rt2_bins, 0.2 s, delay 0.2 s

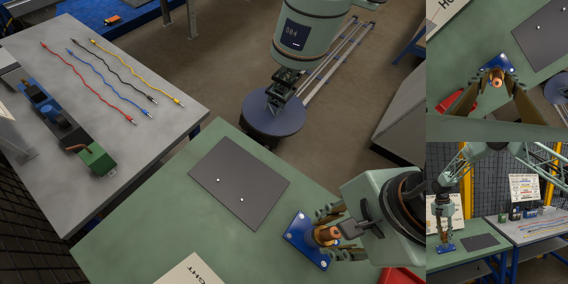R 872 478 88, 0 0 -100, -69 -73 0, 47. Camera 1090 322 588, -40 -34 -85, -66 75 0

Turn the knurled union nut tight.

0 128 128 128 128 128 66 201
